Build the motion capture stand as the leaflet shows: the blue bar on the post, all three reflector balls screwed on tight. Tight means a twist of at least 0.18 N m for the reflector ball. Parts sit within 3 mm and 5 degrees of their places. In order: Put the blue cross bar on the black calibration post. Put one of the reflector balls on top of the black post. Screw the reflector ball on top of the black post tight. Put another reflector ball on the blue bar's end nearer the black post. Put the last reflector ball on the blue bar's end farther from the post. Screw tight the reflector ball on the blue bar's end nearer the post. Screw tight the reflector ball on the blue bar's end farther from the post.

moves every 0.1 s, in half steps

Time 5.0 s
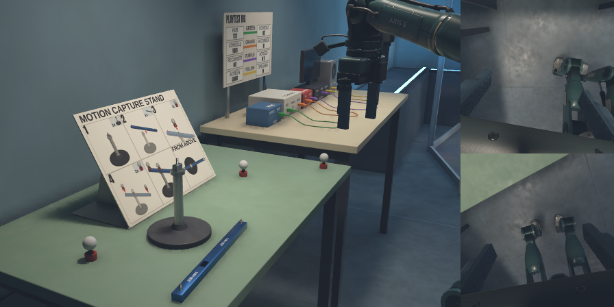C517 R600544582500600500566500575110e662519611 L562555481500600500567500574110e596517416

hold
R500496500 L500496500
R500482500e500482500 L500482500e500482500
R500466500e500466500 L500466500e500464500
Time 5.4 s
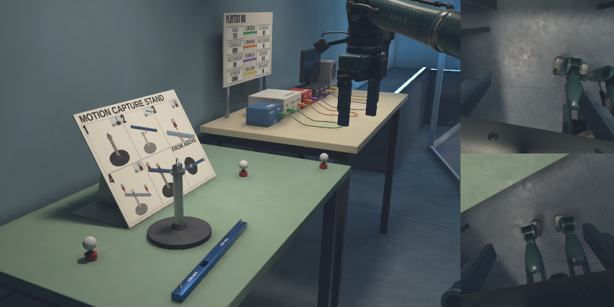C517 R600541582500600500566500575110e662517611 L562552481500600500567500574110e596515416

R500452500e500454500 L500452500e500454500
R500446500e499450497 L500446500e501450503
R500448500e499450497 L500448500e502452501
R500454500e500454500 L500454500e500454500
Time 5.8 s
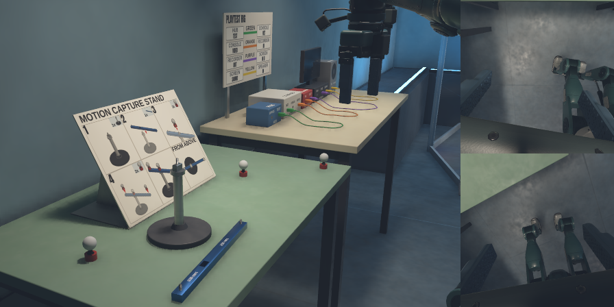C517 R600530582500600500567500575110e662507611 L562541481500600500567500574110e596505416

R500458500e500456500 L500456500e500456500
R500458500e500458500 L500458500e500458500
R500462500e499462502 L500462500e500462500
R500472500e500468504 L500474500e497468496
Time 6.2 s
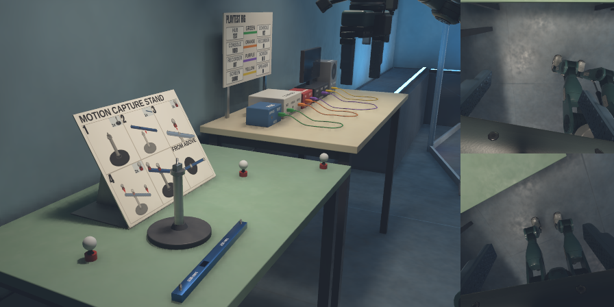C517 R600522582500600500566500575110e662498611 L562533481500600500567500574110e596496416

hold
hold
hold
hold
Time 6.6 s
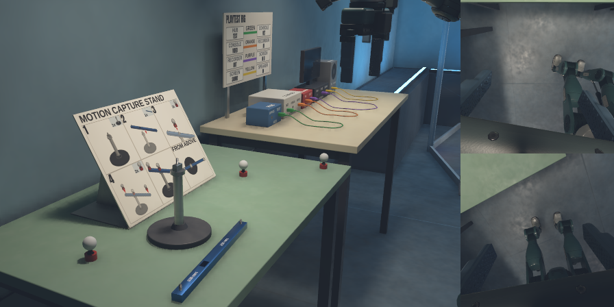C517 R600522582500600500566500575110e662497612 L562533481500600500567500574110e596495416

hold
hold
B501502500
B502504500
B503507500
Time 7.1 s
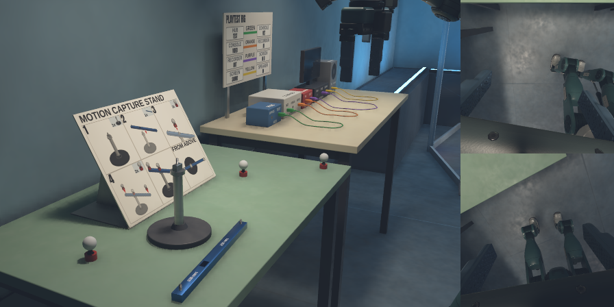C517 R599521582500600500566500575110e661496611 L561532481500600500567500574110e595494416

B504510501
B505513501
B506516501
B507519501
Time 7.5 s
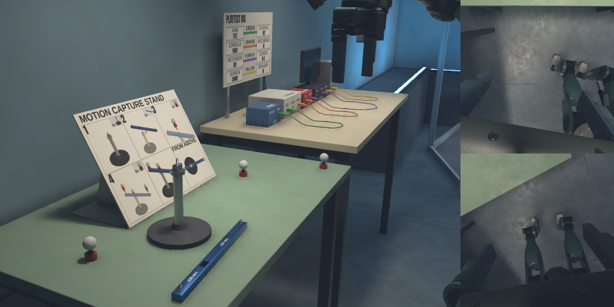C517 R595521580500600500566500575110e656496609 L557533478500600500567500574110e590494413

L500500500 B508521501
B509523501
B510526501
B510528501
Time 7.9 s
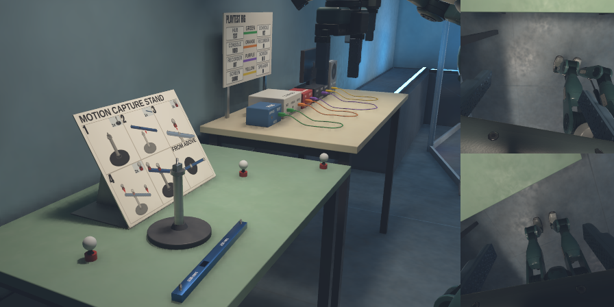C517 R585521574500600500566500575110e647496604 L548532473500600500566500575110e581494408

B511530502
B512531502
B513534502
B514535502
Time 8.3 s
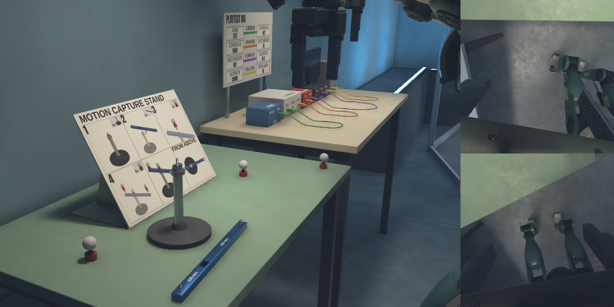C517 R572521567500600500566500575110e634496597 L535532466500600500566500575110e570494401

B514537502
B514538502
B515539502
B516540502
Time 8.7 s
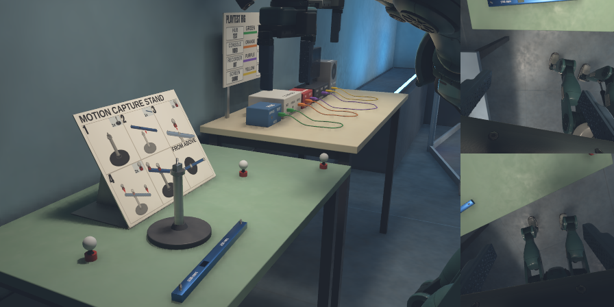C517 R559521560500600500565500576110e618496589 L523533458500600500566500575110e555494392

B516540502
B515541502
B515541502
B516542502
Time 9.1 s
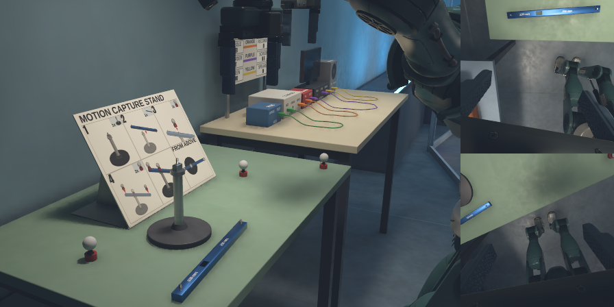C517 R540521549500600500565500576110e601496580 L505532447500600500565500576110e540494383

B516542502
B516542502
B516541502
B515540502
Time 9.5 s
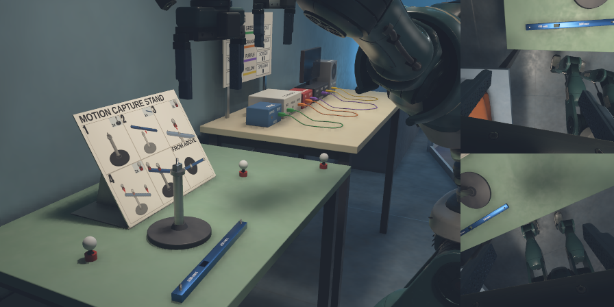C517 R523521540500600500564500577110e584496571 L488533438500600500565500576110e524494374

B515539502
B515538502
B514537502
B514536502
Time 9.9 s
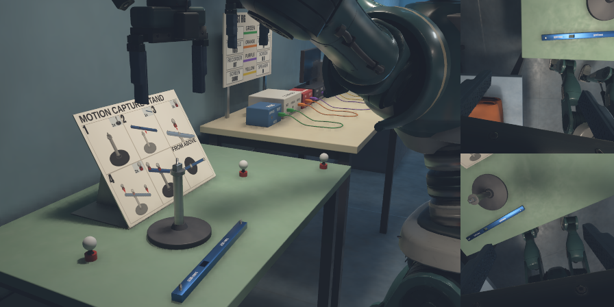C517 R508521531500600500564500577110e569496562 L473533429500600500564500577110e509494365

B513534502
B512532502
B511530502
B511528501
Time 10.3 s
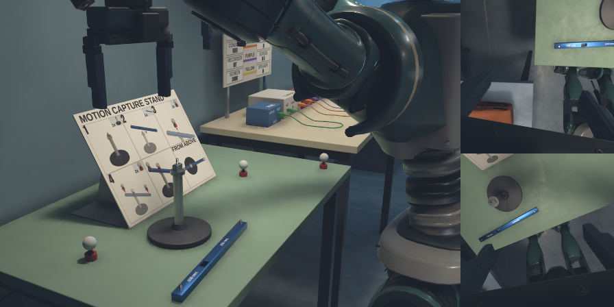C517 R495521523500600500563500577110e555496555 L461533421500600500564500577110e497494357

B510526501
B509524501
B509522501
B508519501
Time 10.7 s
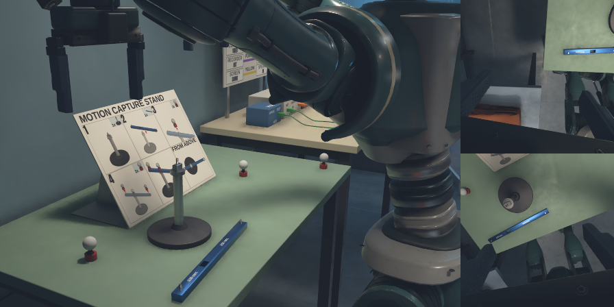C517 R485521517500600500563500577110e546496550 L452533415500600500564500577110e488494351

B506517501
B505514501
B504511501
B503508500
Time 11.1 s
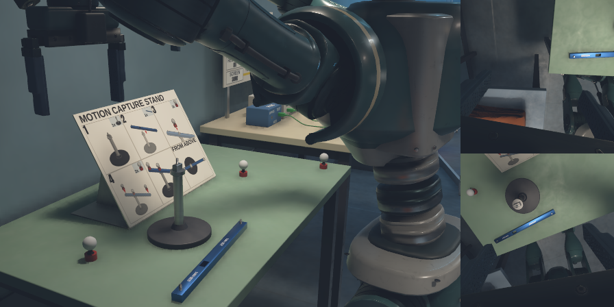C517 R479521514500600500563500578110e540496546 L446533411500600500563500577110e482494348

B502505500
hold
hold
hold
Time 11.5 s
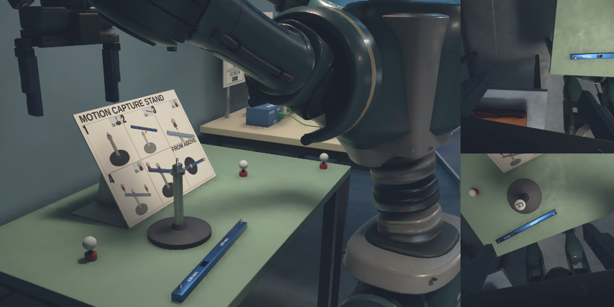C517 R478521513500600500563500578110e538496546 L445533411500600500563500577110e481494347

R505522489500510500460e508496506
R507550477500520500500e514494512
R510580462500530500500e509510513
R509598455500536500500
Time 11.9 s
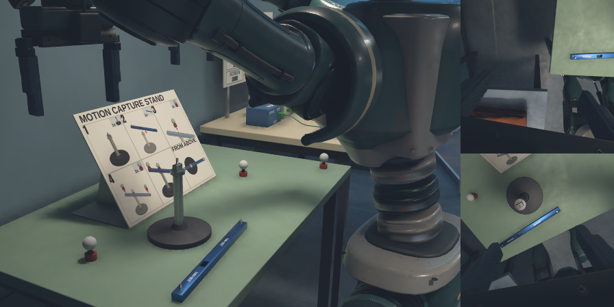C517 R479531509500600500572500569088e540497547 L445532411500600500563500577110e481494347

R509606451500540500500
R508604448500540500500
R509604446498540499500
R508606448497540501500
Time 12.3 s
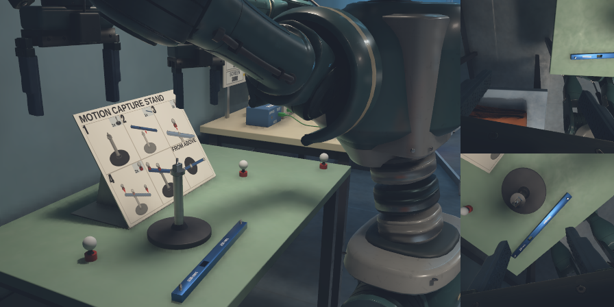C517 R481553498501600501589499546070e537506547 L445532411500600500563500577110e481494347

R508604448499540502500
R511600447500540500500
R515602449500540500500
R516610452500540500500
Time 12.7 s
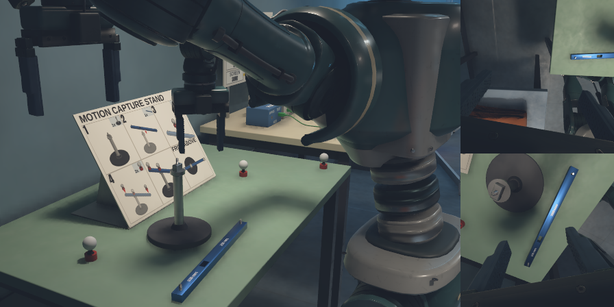C517 R483572489501600500598499521070e532515544 L445532411500600500563500577110e481494347

R513610453500540500500
R510606449499540502500
R510606449499540502500
R511608452500542500500
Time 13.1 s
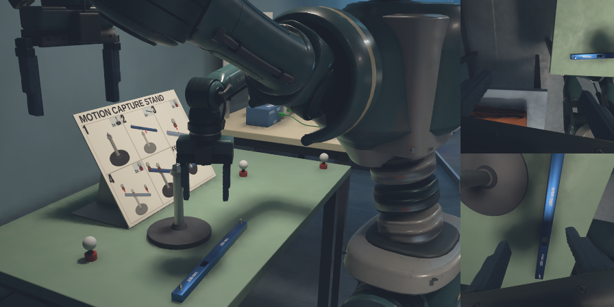C517 R486598477500600500599500489070e528528538 L445532411500600500563500577110e481494347

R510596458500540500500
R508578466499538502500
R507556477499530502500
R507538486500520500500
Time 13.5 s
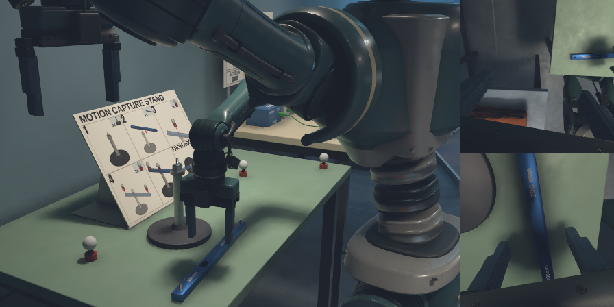C517 R488615470500600500593500463070e526538531 L445533411500600500563500577110e481494347

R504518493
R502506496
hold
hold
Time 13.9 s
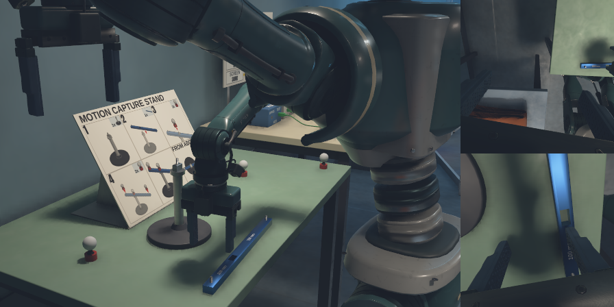C517 R489617469500600500591500460070e526540530 L445533411500600500563500577110e481494347

R525490508500502500500
R549482518500504500500
R562492525
R558506523500502500500
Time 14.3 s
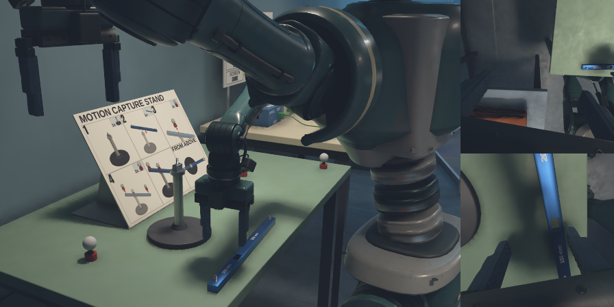C517 R497615472500600500591500458070e528538536 L445532411500600500563500577110e481494347

R538510513
R515504505
hold
R500500500
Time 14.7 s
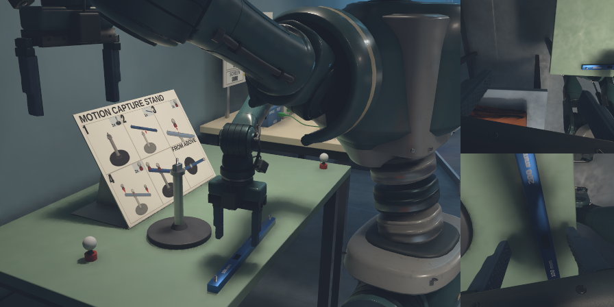C517 R502616474500600500591500457070e531538539 L445533411500600500563500577110e481494347

R502500501
R514502507
R527506514
R519518512
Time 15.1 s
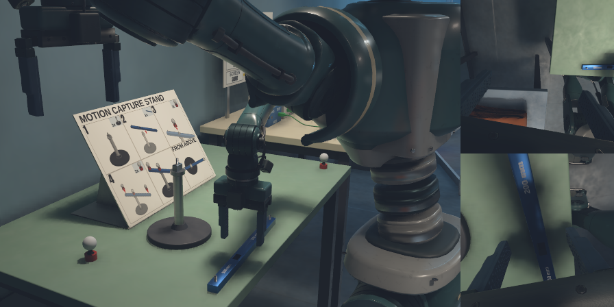C517 R505617475500600500591500458070e532538541 L445533411500600500563500577110e481494347

R506530505500500500492
R497538501
R496538498500500500479
R499528497
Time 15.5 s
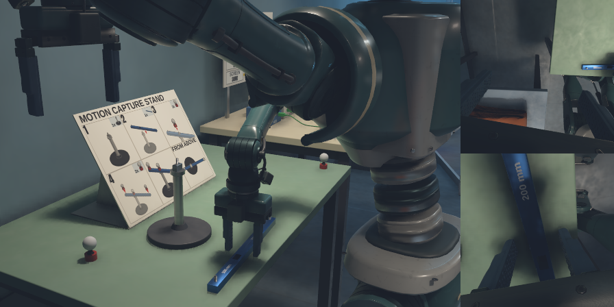C517 R505624476500600500591500457053e532542540 L445533411500600500563500577110e481494347

R503516499
R500506500
hold
hold
R500500500500500500463
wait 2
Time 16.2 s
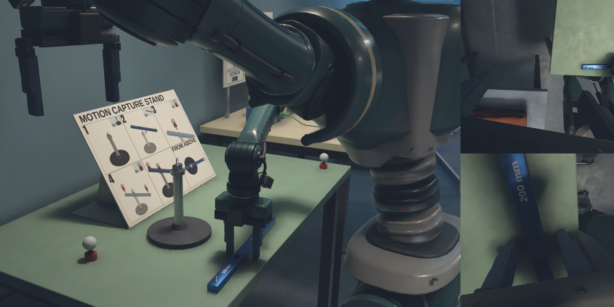C517 R505626475500600500591500458048e533544540 L445533411500600500563500577110e481494347

hold
hold
hold
hold
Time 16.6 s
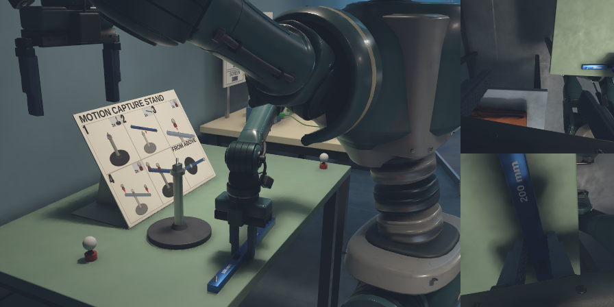C517 R505626475500600500591500458022e533544540 L445533411500600500563500577110e481494347

hold
hold
hold
R501472503
R499444506
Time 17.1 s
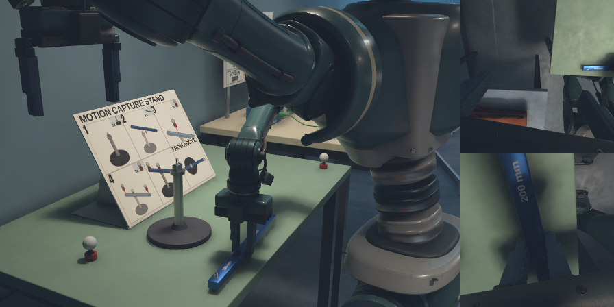C517 R505622476500600500591500457021e533543540 L445533411500600500563500577110e481494347

R487416516
R475400528500502500500e504432527
R459396540500504500500
R455402544
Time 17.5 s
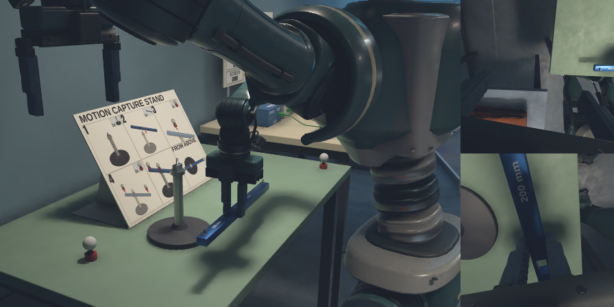C517 R499602482500600500590500456021e534530545 L445533411500600500563500577110e481494347

R449406552501504498500
R449408557
R447408560500504500500
R447412560
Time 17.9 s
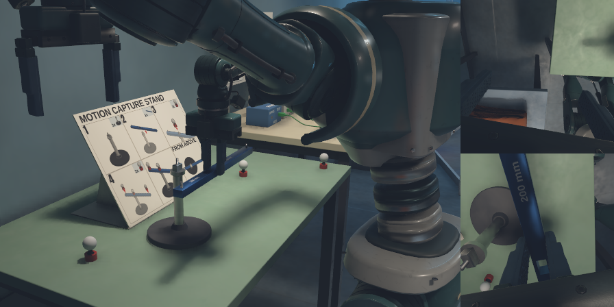C517 R488583494500600500589500454021e537519550 L445533411500600500563500577110e481494347

R450422553500504500500
R459440544
R472464533
R482482522502502501500
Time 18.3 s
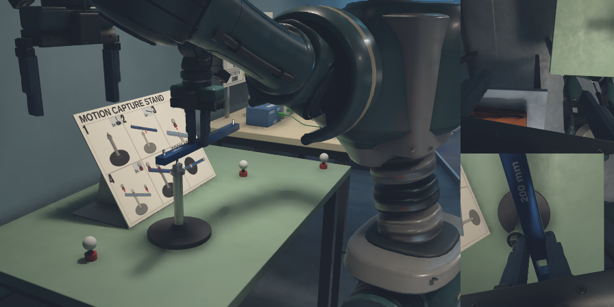C517 R481572502501600500588499453021e538514551 L445533411500600500563500577110e481494347

R490494511
hold
hold
hold
R488502510
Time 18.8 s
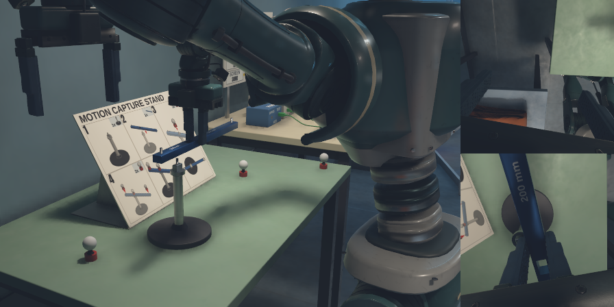C517 R480572503500600500588500452021e538513550 L445533411500600500563500577110e481494347

R475506519
R466512523
R469516522500502500500
R478518516
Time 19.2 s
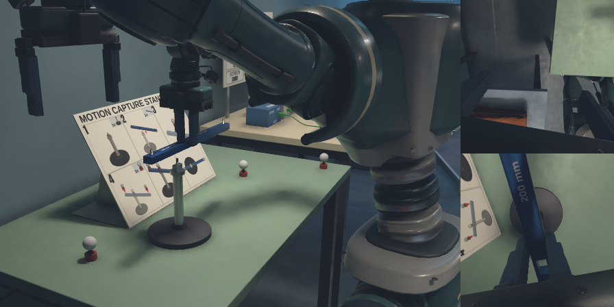C517 R474574507501600500588500452021e536515549 L445533411500600500563500577110e481494347

R489518508
R494520504
R497522501
R498518499
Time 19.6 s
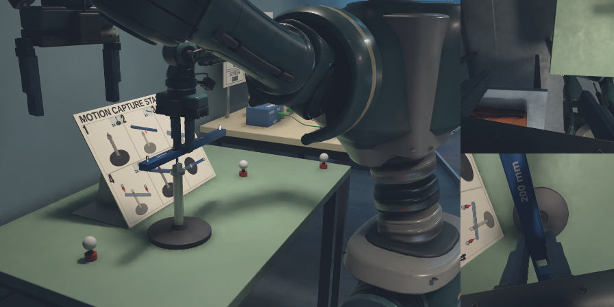C517 R472578509500600500587500451021e535517548 L445532411500600500563500577110e481494347

R500512500
hold
hold
hold
R503502499
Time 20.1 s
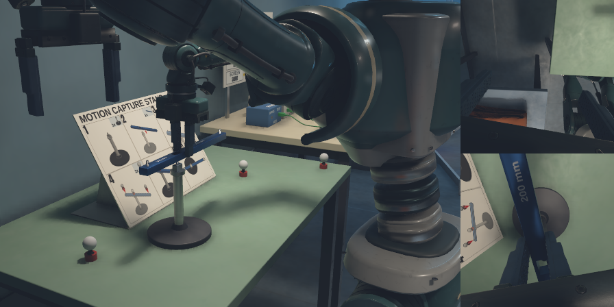C517 R472580509500600500587500451021e535518548 L445533411500600500563500577110e481494347

R503506499
R503508499
R502508501
R502508501
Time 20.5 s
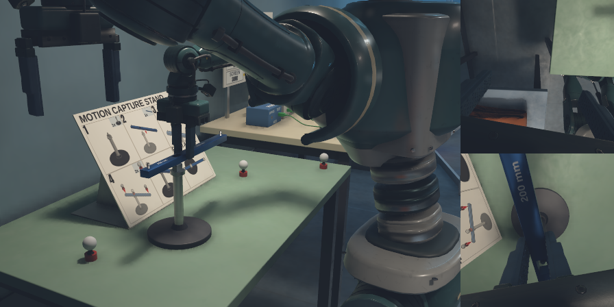C517 R473582508500600500587500451021e536519548 L445533411500600500563500577110e481494347

R502506501
R500506500
R499510502
R500512500
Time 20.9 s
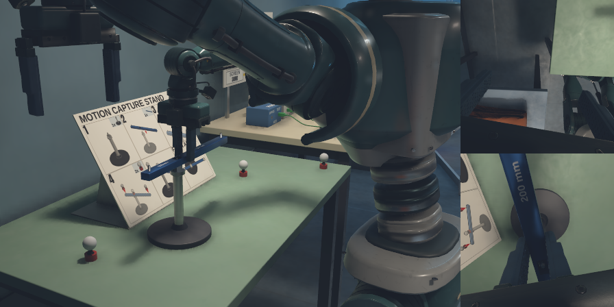C517 R473583509500600500587500451021e536520549 L445532411500600500563500577110e481494347

R500512500
R501510498
R501508498
R501506498
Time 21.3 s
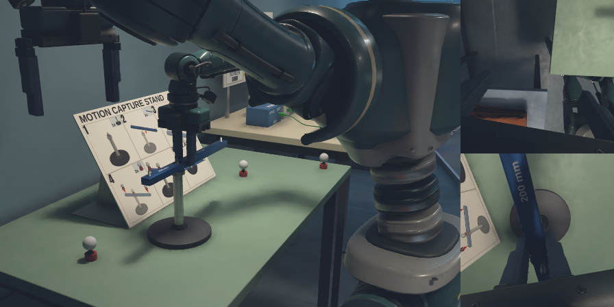C517 R473586509500600500587500451021e536521549 L445533411500600500563500577110e481494347

hold
hold
R501502498500500500515
hold
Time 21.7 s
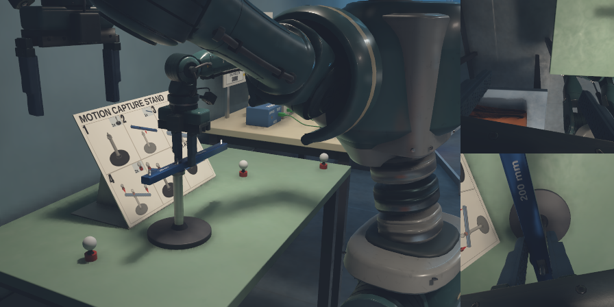C517 R473586508500600500587500451029e536521549 L445533411500600500563500577110e481494347

R500500500
hold
R499494502500500500534
R502472501
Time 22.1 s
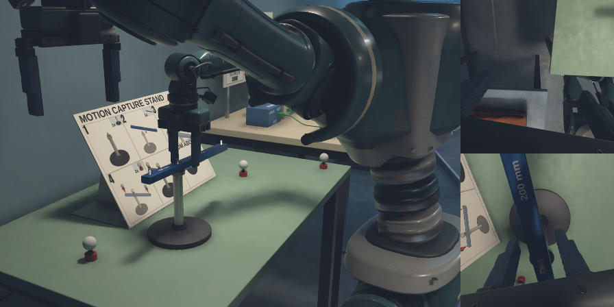C517 R473585508500600500587500451049e536521548 L445533411500600500563500577110e481494347

R504446505
R521428524500496500500
R543426549500492500500
R567440572498490499500
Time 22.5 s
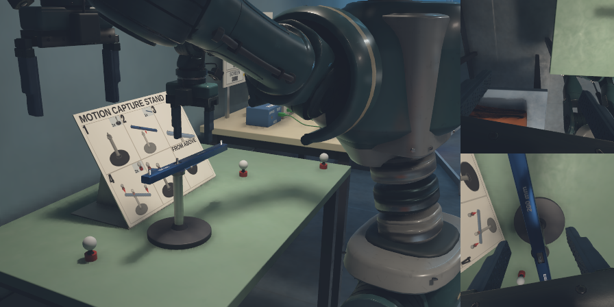C517 R479571515500600500589500454070e541514553 L445533411500600500563500577110e481494347

R582458586498488499500
R587474594500486500500
R584484594501486498500
R584496592501488498500e601498544
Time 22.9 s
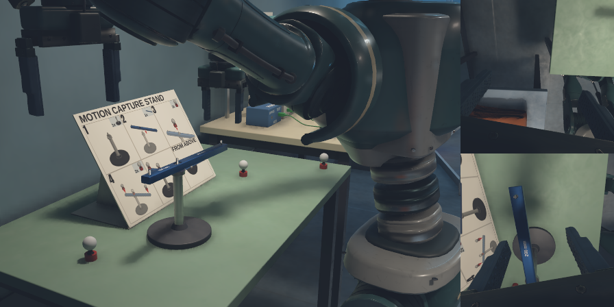C517 R497566534500600500593500463070e561512567 L445532411500600500563500577110e481494347

R583504589501486498500e604502537
R585512588500486500500e606510529
R587516589501486498500e610514522
R588520587501488498500e605516513
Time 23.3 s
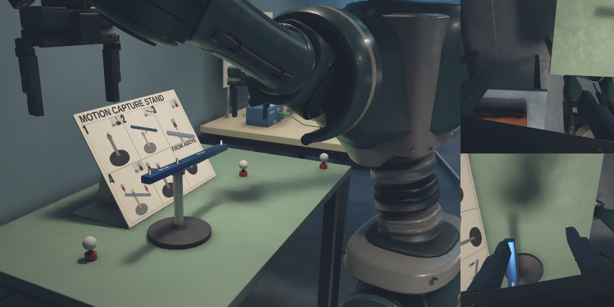C517 R514568553500600500596500473070e584514574 L445533411500600500563500577110e481494347

R587524585499488497500e605520506
R587532585498486499500e598520498
R585538588500486500500e594518492
R581542588501488498500
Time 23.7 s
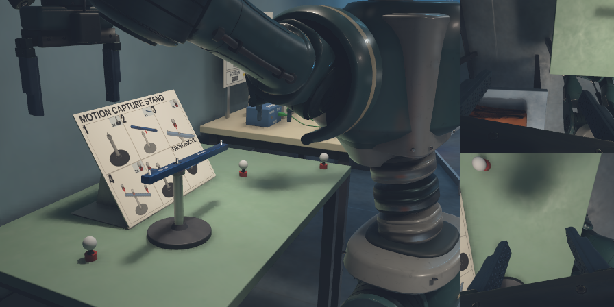C517 R532575571500600499598500482070e605518574 L445532411500600500563500577110e481494347

R580544590501488498500
R577546586500486500500
R577546586502486501500
R575550583502486501500
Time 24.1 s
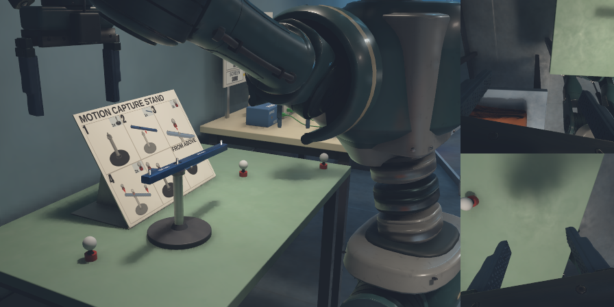C517 R546584587500600499600500490070e619521570 L445532411500600500563500577110e481494347

R573554582501488498500
R571556581501488498500
R571558581500486500500
R572560579502486501500
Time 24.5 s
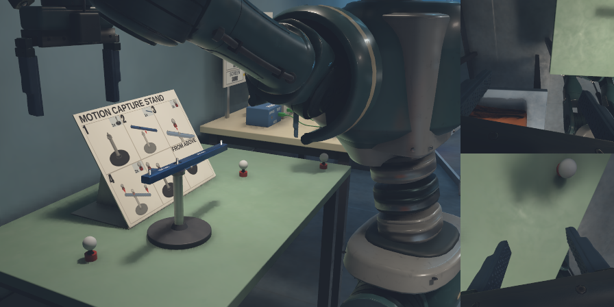C517 R563597606500600499600500501070e625524568 L445533411500600500563500577110e481494347

R571560576502486501500
R563556566502486501500
R552550553500488500500
R537538537501490498500
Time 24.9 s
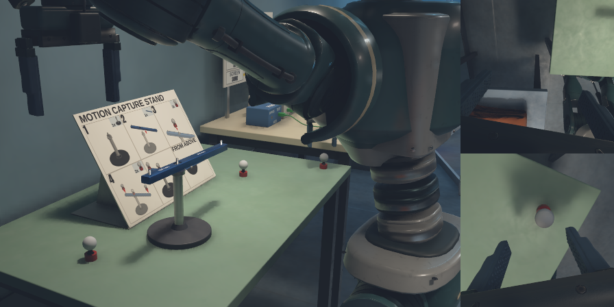C517 R575607618500600499600500509070e624526568 L445532411500600500563500577110e481494347

R524526523
R510514512502496501500e493496505
Re496494503
hold
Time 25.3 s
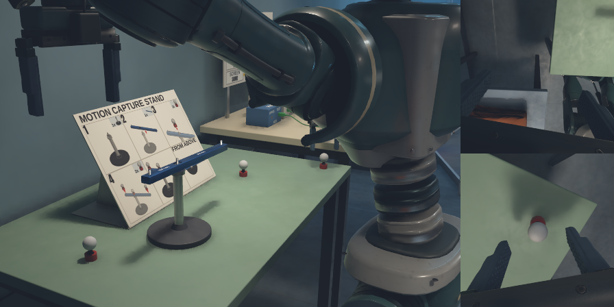C517 R578611622500600500599500513070e623526569 L445533411500600500563500577110e481495347

hold
R501528498
R501554498500500500492
R502560501
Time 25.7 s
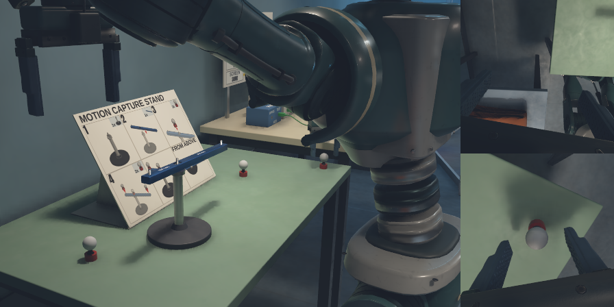C517 R578618621500600500599500513063e621528569 L445532411500600500563500577110e481495347

R501546503500500500483
R500532500
R499520497
R498510499
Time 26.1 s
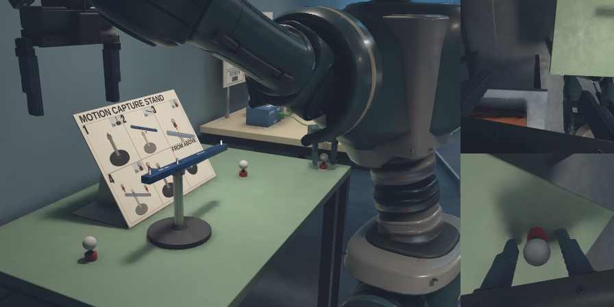C517 R578624621500600500599500512050e618531570 L445532411500600500563500577110e481495347

hold
hold
R501500498500500500472
hold
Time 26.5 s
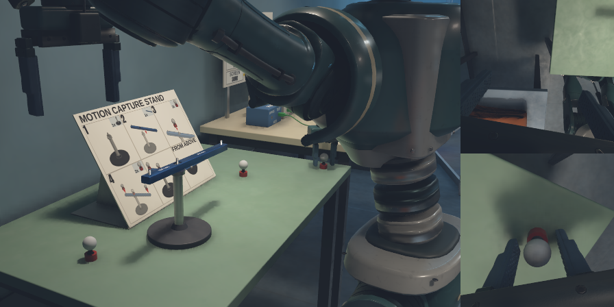C517 R578624621500600500599500513042e618531570 L445533411500600500563500577110e481495347

hold
hold
hold
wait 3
R500472500500492500490
